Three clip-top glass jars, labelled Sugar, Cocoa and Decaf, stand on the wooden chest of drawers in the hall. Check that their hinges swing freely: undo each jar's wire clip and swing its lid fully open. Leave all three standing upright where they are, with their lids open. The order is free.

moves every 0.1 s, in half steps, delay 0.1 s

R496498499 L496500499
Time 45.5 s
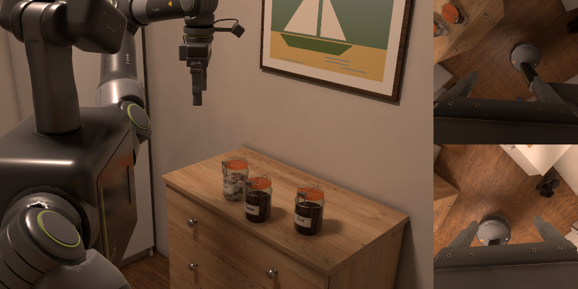C523 R577676368500600500492500400110e508646365 L492583522500600500492500400110e438545568

R496494499 L496494499
R496482499e504480501 L496482499e500478496
R497472497e502468501 L494472498e504472501
R497476497e502470501 L494476498e504474501
R496490499 Le503484499
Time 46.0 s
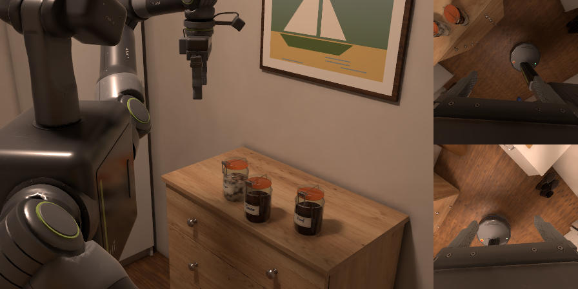C523 R577671368500600500492500400110e508643365 L492579522500600500492500400110e437541568

hold
hold
hold
hold
hold
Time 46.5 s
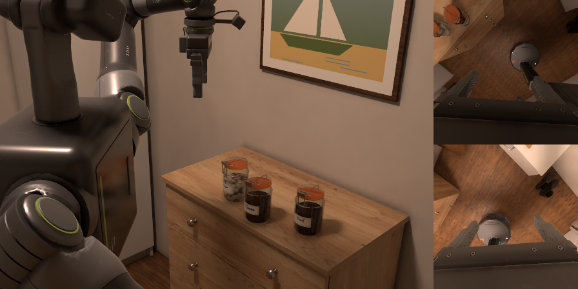C523 R577671368500600500492500400110e508641365 L492579522500600500492500400110e438540568

L494498498
L498500493496498499500
L505504487492494499500
L509508482487490501500
L512510475484488502500
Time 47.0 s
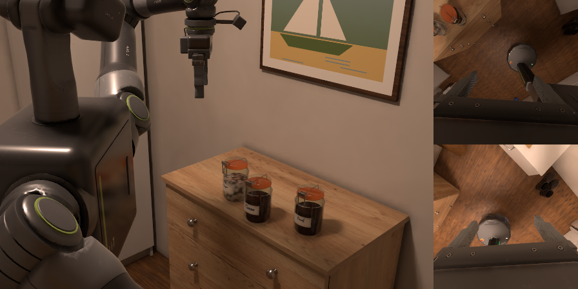C523 R577671368500600500492500400110e508641365 L493579520500600496495496400110e438540568

L517512468480486501500
L519512462476480501500
L524512455471476504500
L529510453468472505500
L532510450465468508500
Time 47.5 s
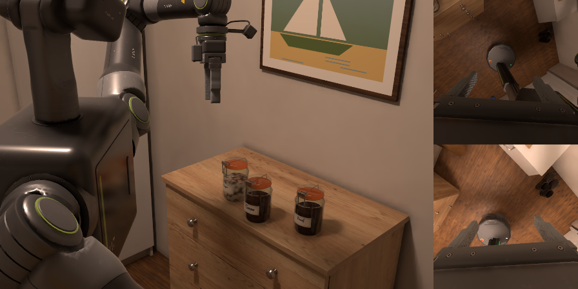C523 R577671368500600500492500400110e508641365 L500583510500596473514474405110e443542570

L538508446460462510500
L542504446456458513500
L550500448454454519500
L557498453451448522500
L563498458449442527500
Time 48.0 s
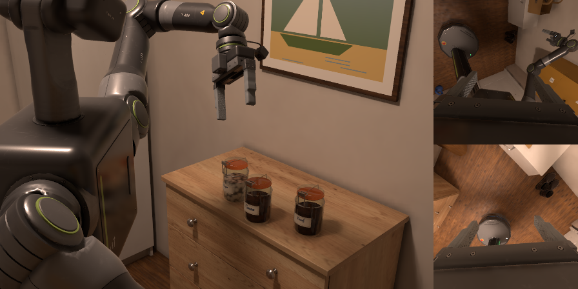C523 R577671369500600500492500400110e508641365 L513584496505579439553446434110e450545572

L570496469445438532500
L579498483443432536500
L587502501441428542500
L593510521440426545500
L596520541438422549500
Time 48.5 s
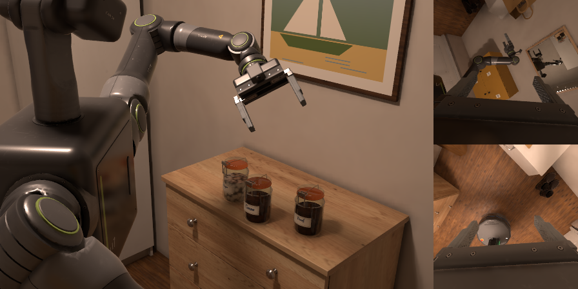C523 R577671368500600500492500400110e508641365 L536585492531544416590457510110e456556577

L597528561433418551500
L596520580423416554500
L588492589409422553500
L577464590398432547500
L566458590391440544500
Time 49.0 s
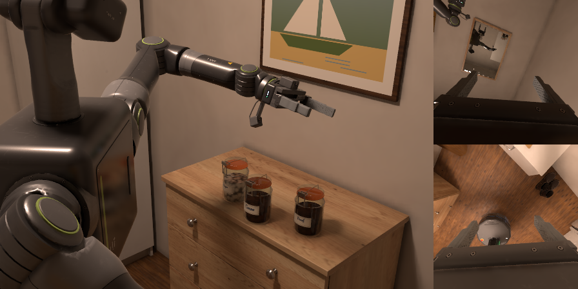C523 R577671368500600500492500400110e508641365 L564588511575513435558536573110e458571581

L557468591385448542500
Re504494501 L550486592382452540500
L544504592379456537500
L539518588378460534500
L536530578376464534500
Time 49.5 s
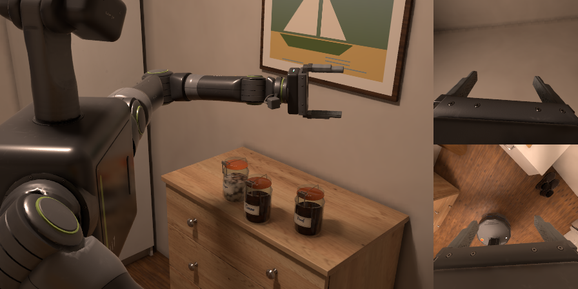C523 R577671368500600500492500400110e508641365 L580585536596495474506600503110e461594582

L531546565376466532500
L526558549381468531500
L522568532383470532500
L519574512385470531500
L516578491392472531500
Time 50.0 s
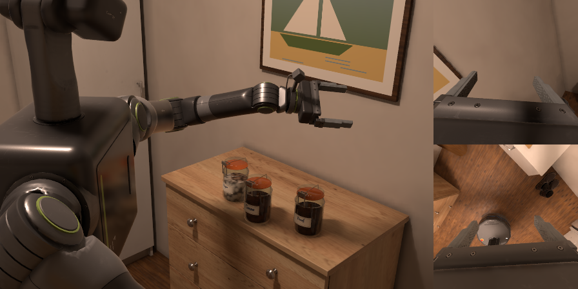C523 R577671368500600500492500400110e508641365 L589601551599514502496542409110e469613577

L512580475397474533500
L507578460401476535500
L501574447409476536500
L496570438417476539500
L490570443428476543500
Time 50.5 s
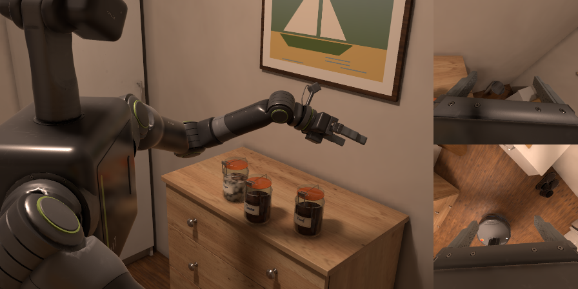C523 R577671368500600500492500400110e508641365 L592623541588547497522453414110e480628567

L478572472455476545500
L467574519492480544500
R496498499 L457568556516486543500
L450560573525488540500
L448550574527490536500
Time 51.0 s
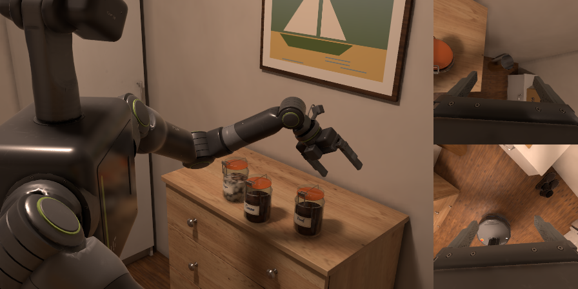C523 R577671368500600500492500400110e508641365 L585643544563577502558454432110e487633560

L447540565525492535500
L449530555522494532500
L454522547517494528500
L459518540514494525500
L463512531511494521500
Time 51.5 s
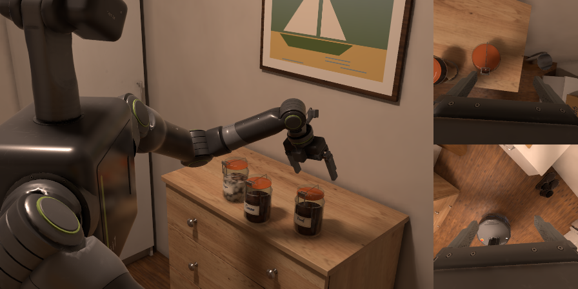C523 R577671368500600500492500400110e508641365 L572653560537590521571488431110e485632561

L470508523507496516500
L477504515505498510500
L484502509503498508500
hold
L496498499
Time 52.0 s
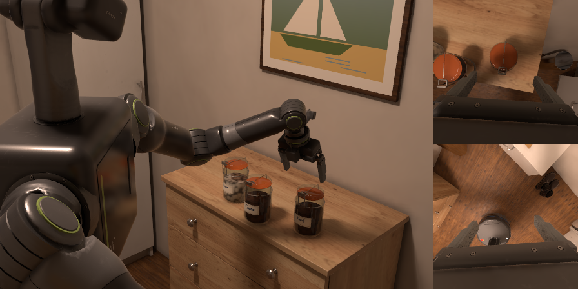C523 R577671368500600500492500400110e508641365 L566655565525593527574500432110e485632562

hold
hold
hold
hold
L494496498
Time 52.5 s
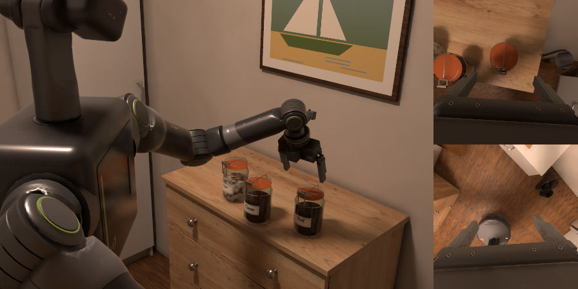C523 R577671368500600500492500400110e508641365 L566655565525593527574500433110e485632562

L493494495
hold
hold
hold
L496512500500500500460
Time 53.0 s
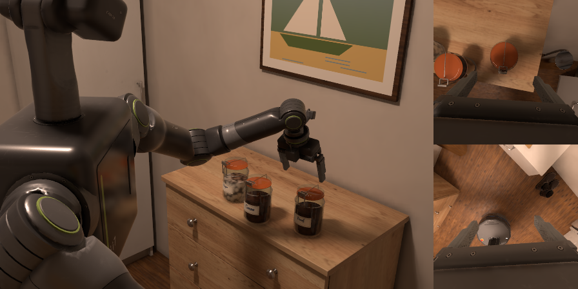C523 R577671368500600500492500400110e508641365 L566655565525593527574500433110e485632562

L495528502500500500460
L494542504501502498460
L494548504
L494552504500502500500
L497550503500502500460
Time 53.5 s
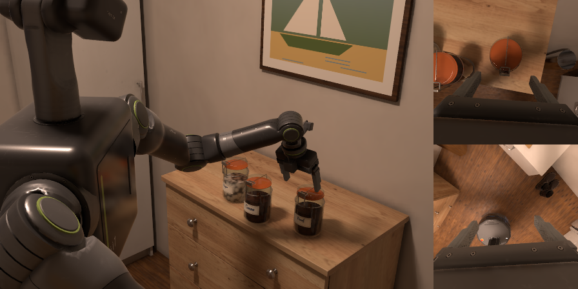C523 R577671368500600500492500400110e508641365 L565665566526593527573500432087e482636561

L499540504500502500462
L499528502
L498514499
hold
hold
